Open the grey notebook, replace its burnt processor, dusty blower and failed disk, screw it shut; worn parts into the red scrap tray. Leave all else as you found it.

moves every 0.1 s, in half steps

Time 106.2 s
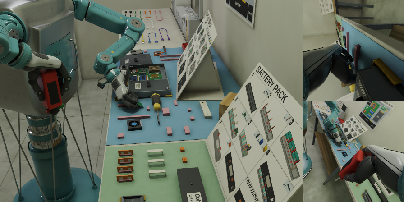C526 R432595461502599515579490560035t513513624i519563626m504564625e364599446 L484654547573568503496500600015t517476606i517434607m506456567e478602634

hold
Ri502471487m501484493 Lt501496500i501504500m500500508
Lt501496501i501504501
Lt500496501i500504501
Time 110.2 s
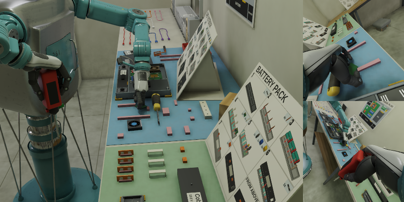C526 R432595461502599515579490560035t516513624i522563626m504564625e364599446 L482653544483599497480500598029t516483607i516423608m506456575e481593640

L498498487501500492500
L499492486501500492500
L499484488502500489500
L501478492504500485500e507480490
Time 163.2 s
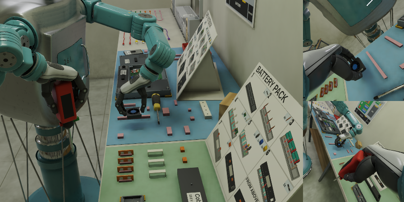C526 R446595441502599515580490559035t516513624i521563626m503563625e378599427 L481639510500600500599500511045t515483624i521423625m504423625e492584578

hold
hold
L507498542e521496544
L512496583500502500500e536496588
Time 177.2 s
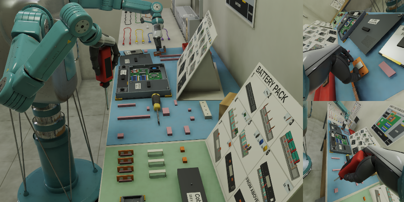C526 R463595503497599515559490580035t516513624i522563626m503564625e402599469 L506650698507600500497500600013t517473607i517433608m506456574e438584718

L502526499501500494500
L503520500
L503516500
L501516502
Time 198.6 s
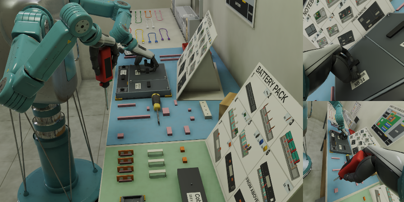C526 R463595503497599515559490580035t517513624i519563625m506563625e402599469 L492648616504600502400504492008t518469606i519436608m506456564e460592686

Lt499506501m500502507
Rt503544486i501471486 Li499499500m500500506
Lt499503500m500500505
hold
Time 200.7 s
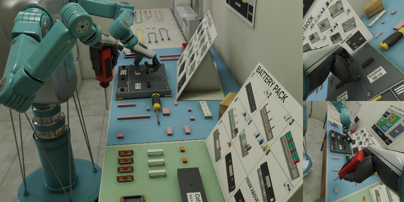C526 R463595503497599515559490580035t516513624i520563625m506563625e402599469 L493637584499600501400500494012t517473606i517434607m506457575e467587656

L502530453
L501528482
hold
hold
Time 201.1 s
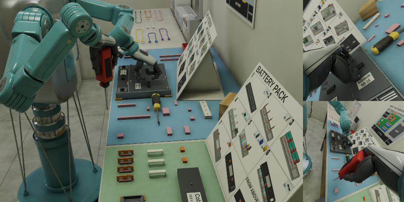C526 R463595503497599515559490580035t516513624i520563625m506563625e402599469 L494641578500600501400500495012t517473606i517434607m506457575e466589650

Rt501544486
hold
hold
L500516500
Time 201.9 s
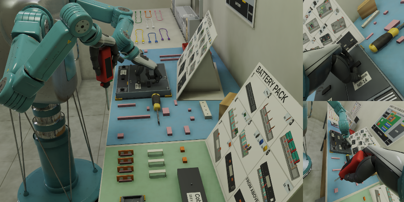C526 R463595503497599515559490580035t514513624i520563625m506564625e402599469 L494646578500600500400500495012t517473606i517434607m506457575e464593650

L501518502e492524503
hold
Li500499501
hold
Rt505544486 Lt501496500i501504501
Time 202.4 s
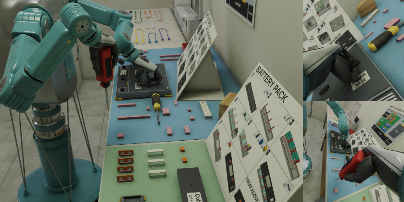C526 R463595503497599515559490580035t514513624i520563625m506564625e402599469 L494648578500600500400500495012t517473606i518434607m506457575e464596650

Li500504501
Lt500499500i500501500m500500499
Lt500495498i500504498m500500498
Lt501492497i501507497m500500497
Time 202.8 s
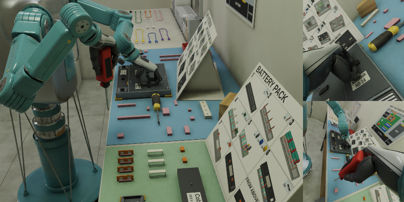C526 R463595503497599515559490580035t515513624i520563625m506564625e402599469 L494648578500600500400500495007t517469606i518437607m506457574e464596650

Lt501491497i501508497m500500497
Lt501492497i501506498m500500497
Li501507498m500500497
Lt501492497m500500497
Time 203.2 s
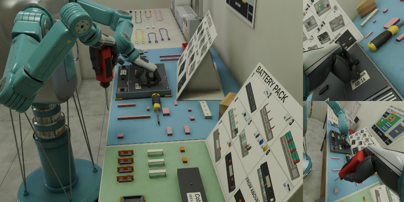C526 R463595503497599515559490580035t515513624i520563625m506564625e402599469 L494648578500600500400500495002t518466605i518440606m506457570e464596650

L501498502i501508497m500500497
L500492503t501491496m500500497
L501486502
L501476502t501490495i502509496m500500497
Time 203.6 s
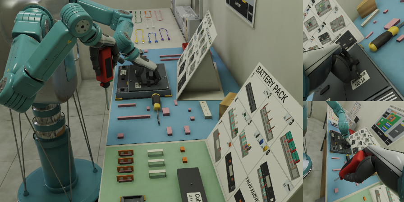C526 R463595503497599515559490580035t515513624i520563625m506564625e402599469 L494647578500600500400500495002t518465606i518440607m506457566e464595651

L500464500
L500466500
L499480498m500499499
Rt505544486m499485493
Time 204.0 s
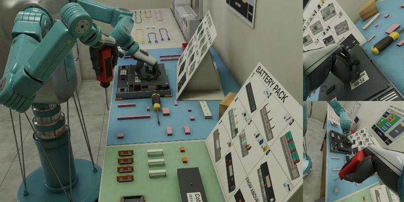C526 R463595503497599515559490580035t515513624i520563625m506564625e402599469 L494641578500600500400500495002t518465606i519441607m506457564e465593651

hold
hold
hold
L503498540
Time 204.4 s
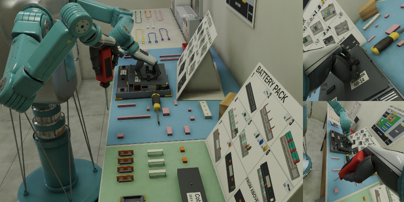C526 R463595503497599515559490580035t516513624i519563625m504563625e402599469 L494641578500600500400500495002t518465606i519441607m506456563e465593651

L504496579
L507496607500498500500e501494602
L508498611e493490605
L508496611e485490606
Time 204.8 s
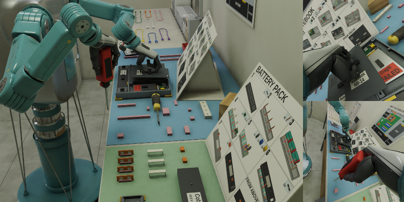C526 R463595503497599515559490580035t516513624i519563625m504563625e402599469 L496640597500600500400500495002t518465606i519441607m506456563e465592670

L508496611e475490604
L508496611501498502500e468488604
L508496614e460484600
L508496611e453484598
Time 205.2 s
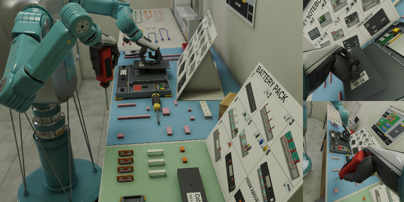C526 R463595503497599515559490580035t516513624i519563625m504563625e402599469 L497639621500600500400500494002t518465606i519441607m506456563e458590692

L510496610500498500500e447484590
Rt503544486m501486494 L509498608e442480586
L509498608
L517500610501498502500
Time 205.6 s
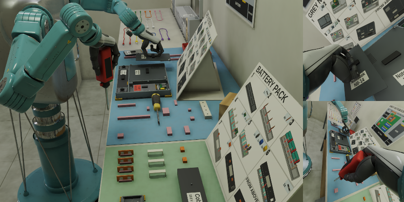C526 R463595503497599515559490580035t515513624i519563625m504563625e402599469 L499639644500600500400500493002t518465606i519441607m506456563e446586711

L529504608
L541514604500498500500
L550524597
L557530587502498499500e484496512
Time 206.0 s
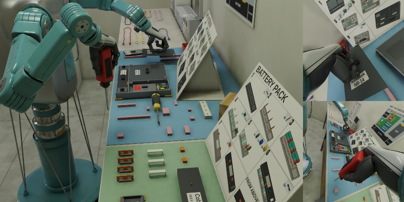C526 R463595503497599515559490580035t515513624i519563625m504563625e402599469 L508642666499600500400499492002t518465606i519441607m506456563e436584720

L558536574t501491496i501510494m500499499e497500502
L540542550e502508496
L519544526
L506536508
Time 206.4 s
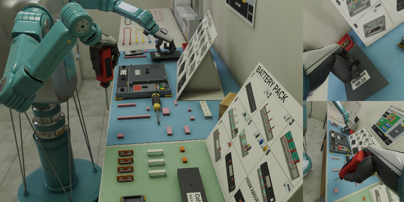C526 R463595503497599515559490580035t515513624i519563625m504563625e402599469 L516649677499600500400499491003t518466606i518441607m506455563e436585719

L500526500499500498500t501493497i501507496
L498514497t500498499i500503499
Rt502544487 Lt500501500i500499500
Li500498500
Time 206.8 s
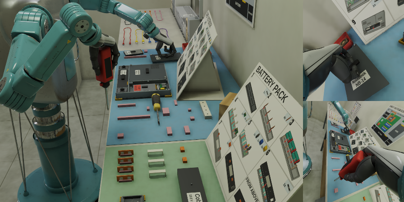C526 R463595503497599515559490580035t515513624i519563625m504563625e402599469 L517653677501600500400501491003t518466606i518440607m506455562e436587719

Lt500502500i500498500
Lt500503501i500497501
Lt500507501i499494501m500501502
Lt499508501i498492501m500501506
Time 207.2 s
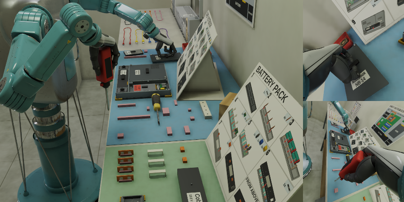C526 R463595503497599515559490580035t514513624i519563625m504564625e402599469 L516653677501600500400501491007t518469606i518438607m506455563e436587719

Lt499508501i498492501
Lt500506501i499494501m500500506
Lt500504501m500500506
Lt500499500i500501500
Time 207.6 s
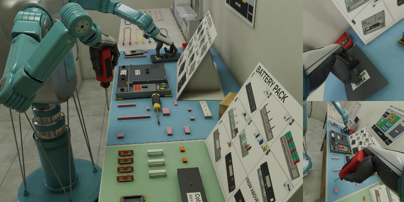C526 R463595503497599515559490580035t514513624i519563625m504564625e402599469 L516653677501600500400501491017t517476606i517431607m506456570e436587719

Lt500493499i501506499m500500501
Lt501489497i502510497m500500497
Lt501490497i502509497
Lt501494499i501505499m500500497
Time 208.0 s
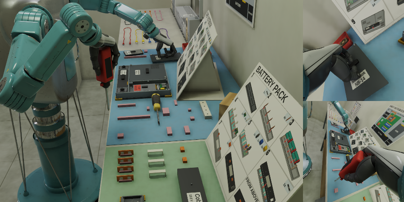C526 R463595503497599515559490580035t514513624i519563625m504564625e402599469 L516654677500600500400500491004t518467604i519439605m506456570e436587719

Lt500499501i500501501m500500497
Lt500501501i499500501m500500497
L500490500t500501501i499500501m500500497
L497470500
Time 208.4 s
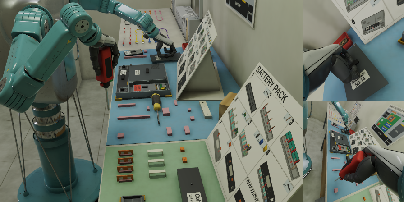C526 R463595503497599515559490580035t514513624i519563625m504564625e402599469 L516653677500600500400500491004t518467605i518439606m507456567e436586719

L498442501i500500501
L498420504t499504501i499496502m500501508
L500414503t499506500i499493501m500501508
L502522499t499506501m500500506
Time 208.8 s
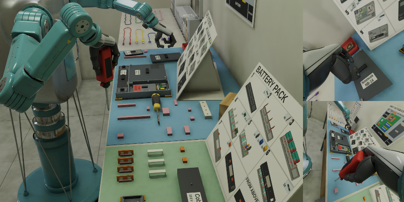C526 R463595503497599515559490580035t514513624i519563625m504564625e402599469 L516638678501600500400501491009t517470606i518435608m507457572e434581721

Lm500499502
Lt500502501
hold
L497502500
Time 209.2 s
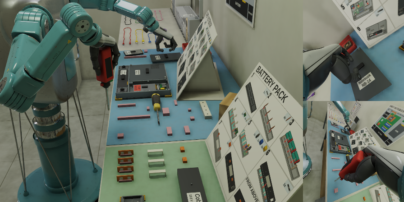C526 R463595503497599515559490580035t514513624i519563625m504564625e402599469 L516645677500600500400500491014t517474607i517432607m507456574e435584720

L497494500
L496468501
L494442499
L496434498500498500500e499470506
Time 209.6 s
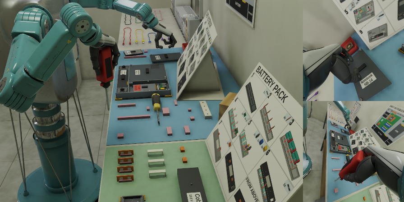C526 R463595503497599515559490580035t514513624i519563625m504564625e402599469 L516641677500600500400500491014t517474607i517432607m507456574e434582721

L499442498
L499468498500500500500
hold
hold
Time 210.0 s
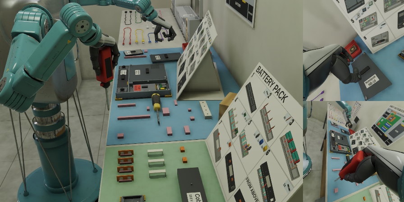C526 R463595503497599515559490580035t514513624i519563625m504564625e402599469 L515631677500600500400500491014t517474607i517432607m507456574e434579722

hold
L500500500 B505496500
B515488500
B526479499
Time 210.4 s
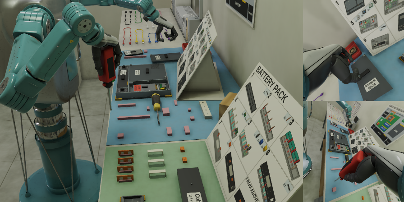C526 R465595501498599514559490580035t514513624i519563625m504564625e404599467 L517631675501600500400501491014t517474607i517432607m507456574e437579720

B530476499
B525480499
Rt504544486i500471487 B514489500
hold
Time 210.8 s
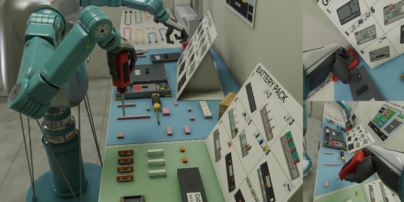C526 R477595492497599515559490580035t514513624i521563625m504564626e415599459 L529632666500600500400500491014t517474607i517432607m507456574e448579712

hold
Rt505544486i497473487m500485493
hold
hold
